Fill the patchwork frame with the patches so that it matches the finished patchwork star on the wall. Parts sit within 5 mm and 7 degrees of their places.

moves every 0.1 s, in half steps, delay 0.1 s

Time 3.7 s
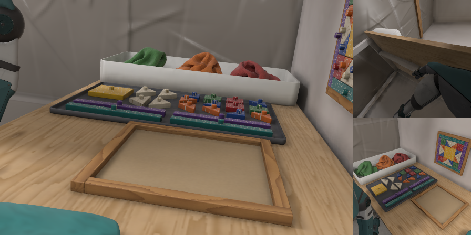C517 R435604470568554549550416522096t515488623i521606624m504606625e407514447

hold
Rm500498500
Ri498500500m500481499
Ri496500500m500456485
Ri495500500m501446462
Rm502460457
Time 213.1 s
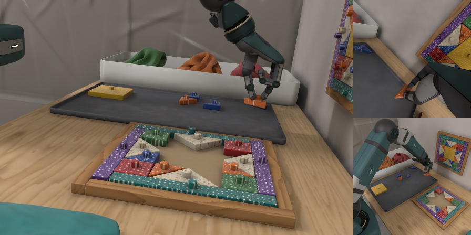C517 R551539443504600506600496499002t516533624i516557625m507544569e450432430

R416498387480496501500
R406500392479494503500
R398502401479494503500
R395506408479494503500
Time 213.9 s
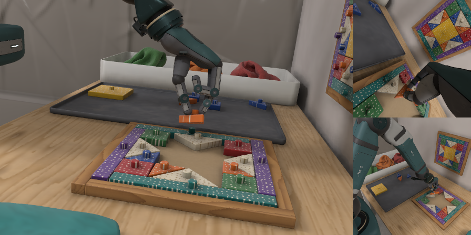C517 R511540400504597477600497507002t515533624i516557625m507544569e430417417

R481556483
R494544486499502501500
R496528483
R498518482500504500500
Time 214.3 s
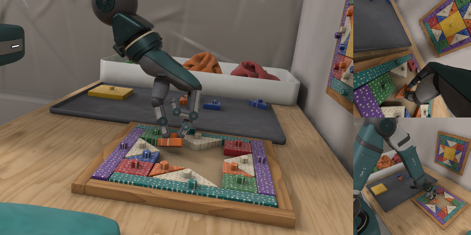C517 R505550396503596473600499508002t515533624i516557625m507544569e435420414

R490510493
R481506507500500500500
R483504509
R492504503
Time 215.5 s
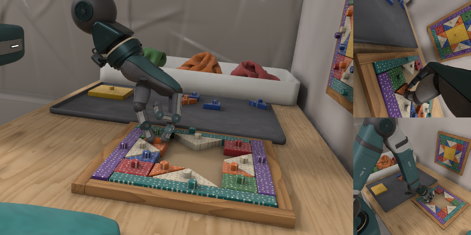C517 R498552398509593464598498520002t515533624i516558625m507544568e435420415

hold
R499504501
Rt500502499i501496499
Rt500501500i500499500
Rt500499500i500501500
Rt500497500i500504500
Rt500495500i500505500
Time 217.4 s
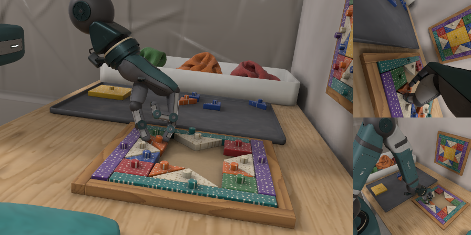C517 R497552398509593463598499522009t515529624i515565626m507544568e435420415

R500480500t501500500m500500502
Rt500501500m500499503
Rm500499503
Rt499501500m500500502
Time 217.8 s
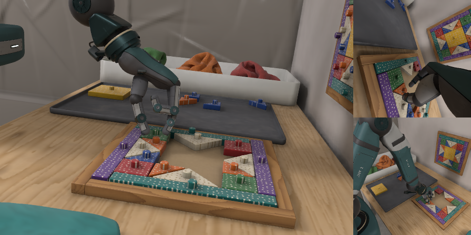C517 R497549398509593463598499521010t516528625i515564626m507543570e432418416

R501498501t499500500i500501500m500500502
R510482509503500500500m499500502
R525468523507502498500m499500502
R552466555515502498500m500501502
R577476585523502499500
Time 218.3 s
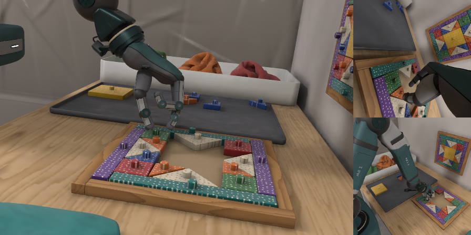C517 R499546400509593465598498521010t515529625i515565626m506543573e430416417

R583482605524502500500m500501501
R577484612526502501500
R569488621526502501500
R563496627526502501500
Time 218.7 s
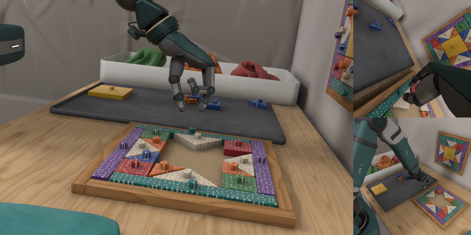C517 R513542417509597478598496519010t515529625i515565626m506543574e433418424

R558502633524502503500
R551506635523502504500
R541510637523502504500
R533516637523502504500
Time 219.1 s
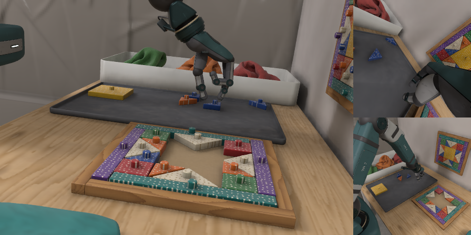C517 R526541446505600497599496516010t515529625i515565626m506544574e439423433

R526518636520502505500
R521518629519502506500
R514520598514502505500
R508522563509502502500
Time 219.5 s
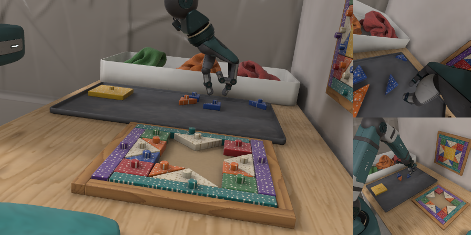C517 R532545473500599510599498514010t515529625i515565626m506544574e445429443

R502516531
hold
hold
R500500500500500500500
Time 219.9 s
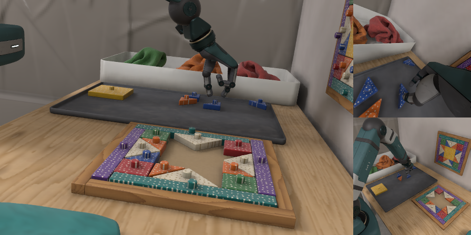C517 R533548482499599514599499514010t515529625i515565626m506544574e447433447

R500500500
R500502500
R499512499
R499522499
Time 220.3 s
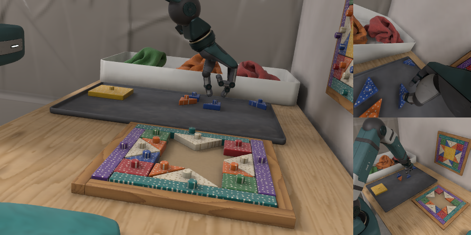C517 R533548482499599514599499514010t515529625i515565626m506544574e448433447

R499524499
R499518499
R499508499
hold
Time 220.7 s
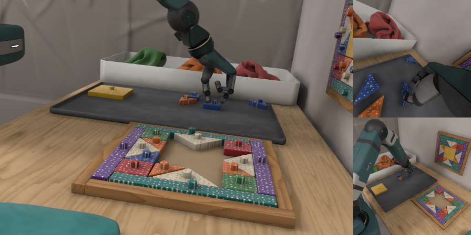C517 R532552482499599514599499514010t515529625i515565626m506544574e449435448

hold
Rt500506500i500493500
hold
Rt500506500i501493500
Rt500505500i501493500
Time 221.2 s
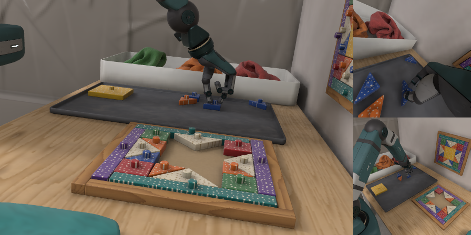C517 R532552481499599514599499514003t515533625i515560626m506544574e449435448

Rt500502499i500496499
R500502500t501504498i501494497m500500498
Rm500500497
Ri501496499m500500497
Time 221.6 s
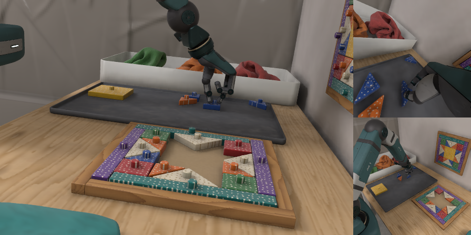C517 R532552481499599514599499514002t515533624i516558626m506544573e449435448

R500500500m500500497
R500498500
R500494500
R500486500t500504499m500500498
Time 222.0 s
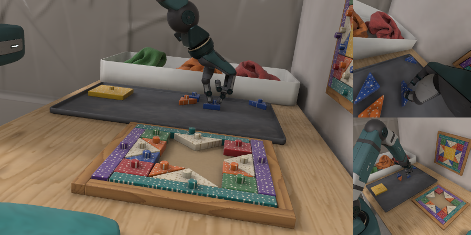C517 R532552481499599514599499514002t515534624i516558626m506544570e449435448

R500476500
R499464499
R499468499
R500482500
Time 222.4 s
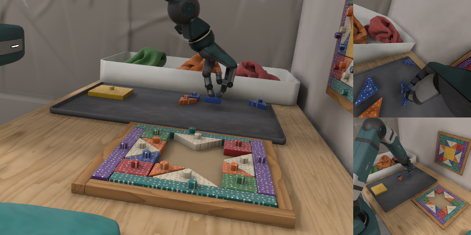C517 R532547481499599514599499514002t515534624i516558626m506544568e447433447

hold
R500500500
hold
R500490494501504501500
R501474484505512507500
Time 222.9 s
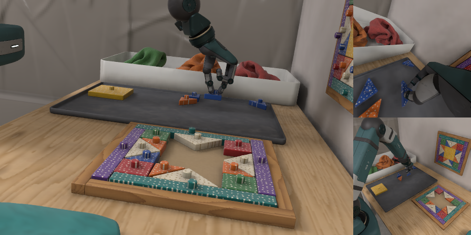C517 R532545481499599514599499514002t515534624i516558626m506544568e446431447

R502466462511528515500
R508474434518550527500
R510486415523564534500
R508492408523572537500
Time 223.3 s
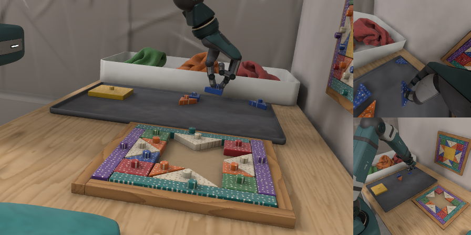C517 R533540474492597523599509494002t515534624i516558626m506544568e445429443

R502492408522574536500
R499492408520576534500
R498492407519576533500t502504499i500496498
R494494408516578533500
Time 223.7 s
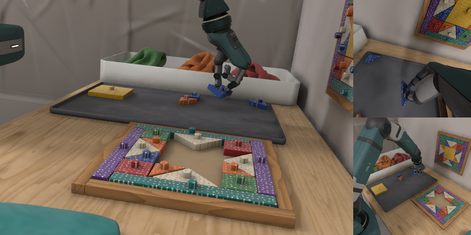C517 R533538457486589544578537450002t515534624i516558626m506544568e446429436

R490496410513578533500
R487498410512578532500
R484498410509578532500
R483500415506580532500
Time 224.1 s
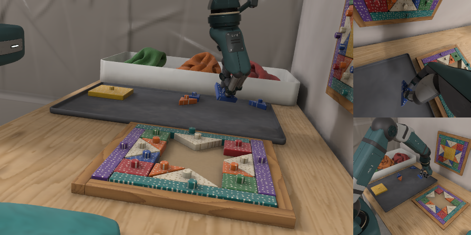C517 R532537440496581558530557423002t516533624i516558625m506544568e448430428

R479502419503580532500
R476502422500580533500
R472502424497578533500
R471500425495578533500
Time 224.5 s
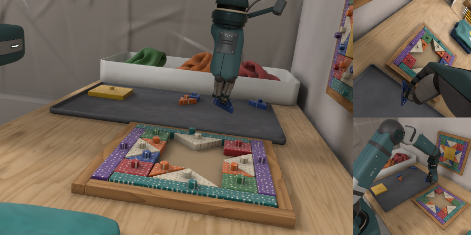C517 R529537422512581558471559424002t516533624i516558625m506544568e451433422

R469500429490578534500
R468502431489576536500
R468506434485576538500
R468508437482574538500
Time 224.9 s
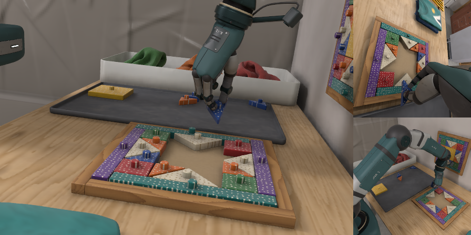C517 R523537406520588544423542451002t516533624i516558625m506544568e454438415

R468508439479572541500t499504499
R468506439477572541500
R472516445477562538500
R479534460482546529500
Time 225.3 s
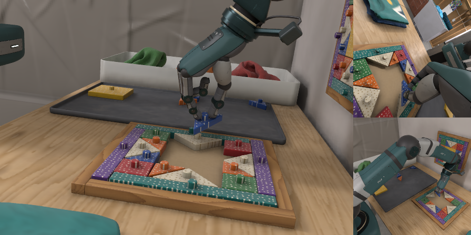C517 R516538391512597521401513496002t515534624i516558625m506544568e459448407

R489550479487528521500
R497554497
R502548507
R502532510
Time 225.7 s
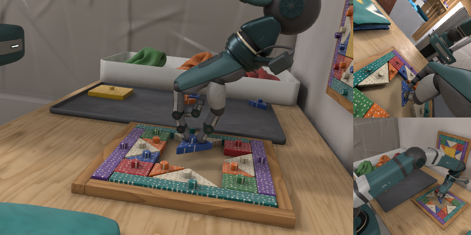C517 R512547385500600509402498518002t515534624i516558625m506544568e463459403

R503518508
hold
hold
hold
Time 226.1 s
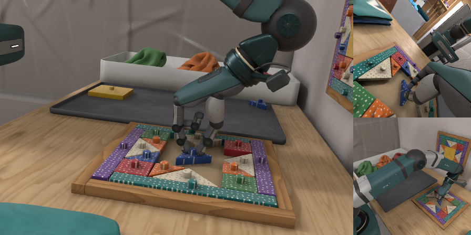C517 R513552387500600509402498518002t515533624i516557625m506544568e465462404

Rt501503499i500498499
Rt500501500i500499500
Rt500499500i500501500
Rt500497500i500503500
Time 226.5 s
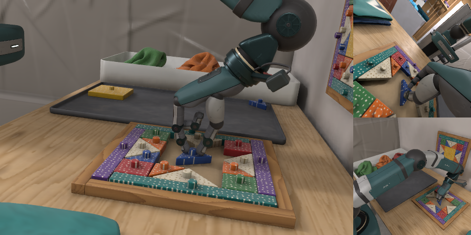C517 R513552387500600509402498518002t515533624i516558625m506544568e464462404

Rt500496500i500504500
hold
Rt500499500i499504500m500500502
hold
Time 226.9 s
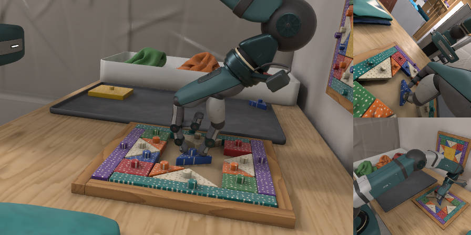C517 R513552387500600509402498518008t515529624i516561625m506544568e464462404

Rm500500502
Rm500500502
Rm500500502
Rm500500502
Rm500500502
R500496500t500499500i500501500
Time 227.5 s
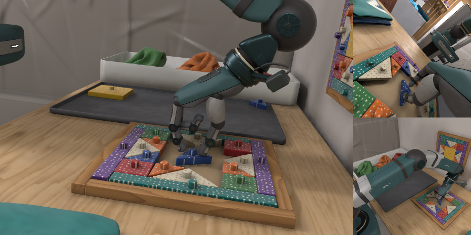C517 R513552387500600509402498518009t515529624i515564625m506544572e464462404

R500478500501498499500m500500502
R499460499504494496500
R496460496513476479500
R493472493522456463500
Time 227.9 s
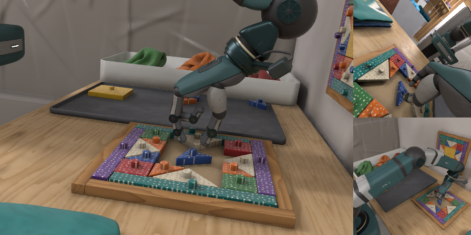C517 R513547387503599511401501514010t515528624i515565625m507544574e463458404

R493484493526442456500
R494492492523436453500
R498498493517432454500
R497498494513430455500
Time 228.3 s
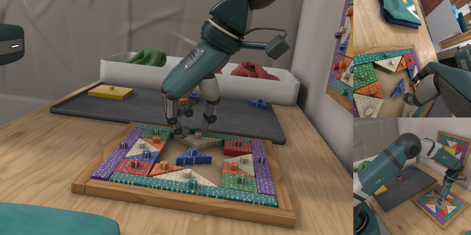C517 R512544386523591534409532476011t515528624i515565625m507544575e454442404

R498498496508428459500
R501498496502426459500
R503498497497426462500
R503498497492426464500
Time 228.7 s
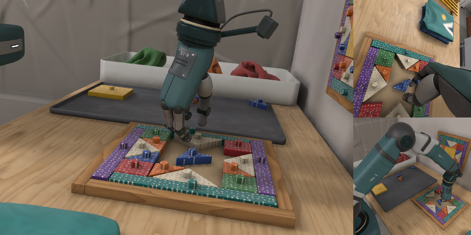C517 R512543385527582551439555443011t515528624i515565625m507544575e446432404

R504498498487424467500
R506500500483424468500
R504500501479424470500
R503502503474426472500
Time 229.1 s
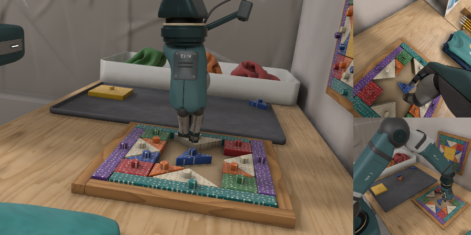C517 R513543385515581556499557418011t515528624i515565625m507544575e440427405

R503502506469426475500
R503502508466428478500
R503502508462428479500
R502502507459430479500
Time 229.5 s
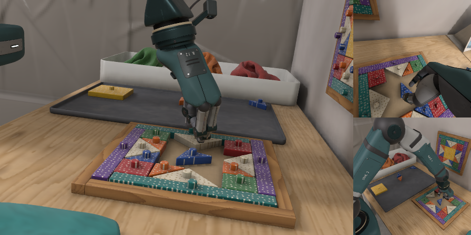C517 R513544386504591542552534422011t515528624i515565625m507544575e437423407

R500504508455432481500
R499506510455438484500
R499512510465454488500
R499516507475470491500
